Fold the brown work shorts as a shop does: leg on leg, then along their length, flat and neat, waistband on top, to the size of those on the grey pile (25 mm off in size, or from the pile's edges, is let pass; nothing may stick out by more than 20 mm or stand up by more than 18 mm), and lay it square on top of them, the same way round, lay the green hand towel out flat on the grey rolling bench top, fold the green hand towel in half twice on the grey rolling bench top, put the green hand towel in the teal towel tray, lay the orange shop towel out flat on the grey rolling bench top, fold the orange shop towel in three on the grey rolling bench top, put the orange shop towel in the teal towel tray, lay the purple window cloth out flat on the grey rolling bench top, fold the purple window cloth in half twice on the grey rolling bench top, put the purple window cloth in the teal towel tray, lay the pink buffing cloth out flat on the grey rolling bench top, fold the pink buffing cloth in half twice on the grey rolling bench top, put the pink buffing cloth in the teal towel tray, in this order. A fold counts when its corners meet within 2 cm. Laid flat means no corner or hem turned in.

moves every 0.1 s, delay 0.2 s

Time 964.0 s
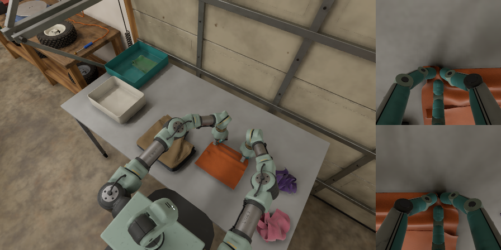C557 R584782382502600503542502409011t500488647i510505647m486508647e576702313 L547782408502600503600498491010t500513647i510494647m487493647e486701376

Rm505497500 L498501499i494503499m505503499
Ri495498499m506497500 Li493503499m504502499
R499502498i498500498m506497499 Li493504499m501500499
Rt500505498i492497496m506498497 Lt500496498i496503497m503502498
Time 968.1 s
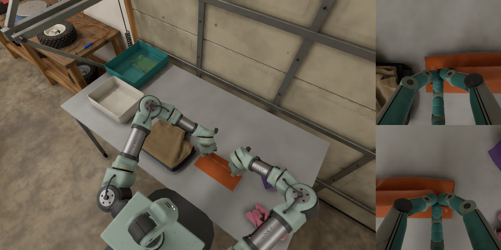C557 R565765354513597518543511410003t500489647i507503647m490502646e594677291 L528765381513597519599489490000t500511647i504496647m494496646e460673384

R494508491502500499500 L495507492e504502500
R495505493 L496505494
R497502496 L498501497501500500500
L498501498
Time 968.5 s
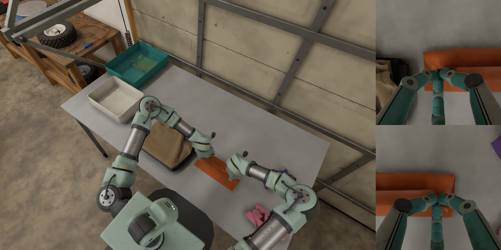C557 R563768351514597521543513411003t500489647i507503647m490502646e595678291 L526768378514597520599487489000t500511647i504496647m494496646e460674384

hold
hold
hold
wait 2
R500499500 L500498500
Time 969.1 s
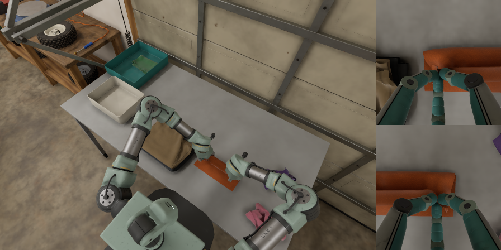C557 R563769351514597521543513411003t500489647i507503647m490502646e595678291 L526769378514597521599488489000t500511647i504496647m494496646e460674384

hold
R500499500
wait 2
R501497501 L500497501
R502495504 L502495503499500500500
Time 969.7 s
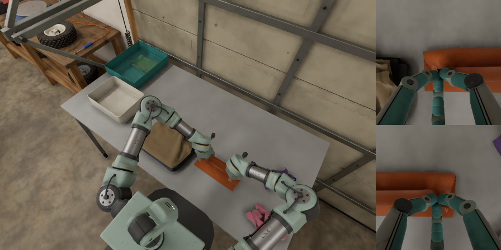C557 R563769351514597521543513411003t500489647i507503647m490502646e595678291 L526769378514597521599488489000t500511647i504496647m494496646e460674384

R505491508499500500500 L503492506498499501500
R507490510498500501500 L505490508
R509489512497501502500 L507490512497499502500
R511490513497501502500 L509491514497500502500
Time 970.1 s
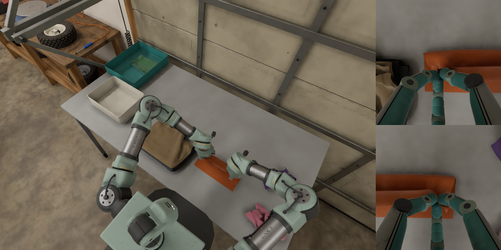C557 R565767354514597520543512410003t500489647i507503647m490502646e594677292 L527767380513597519599488490000t500511647i504496647m494496646e460673384

R512491515497500502500 L511493516496500502500
R512492517497500502500 L511494516497500502500
R512494518496500503500 L512495516497500503500
R511495518496500503500 L513496516497500503500
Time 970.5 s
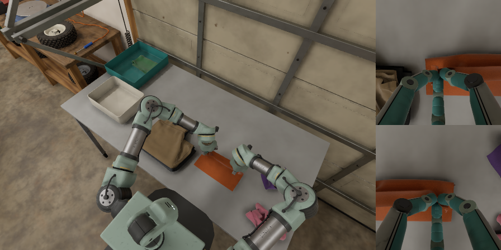C557 R569764359511598515542509410003t500489647i507503647m490502646e593677293 L531764386511598515599490491000t500511647i504496647m494496646e462674383

R512498517497500502500 L513498516497500503500
R512501516497500502500 L512501517497500502500
R511504516 L511504516497500502500
R510506516498500502500 L511506515
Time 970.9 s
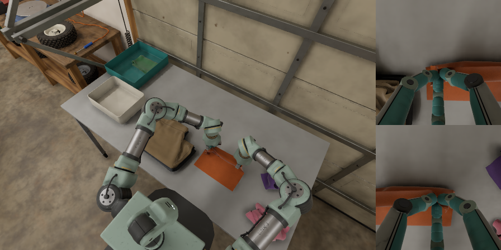C557 R573763366508599511542506409003t500489647i506503647m490502646e590680297 L535764392507599511599494491000t500511647i504496647m494496646e466677383

R510507515498500502500 L510507515498500501500
R511507515497500502500 L510507514498500501500
R510508512 L509508514498500502500
R509508511498500501500 L508508511498500502500
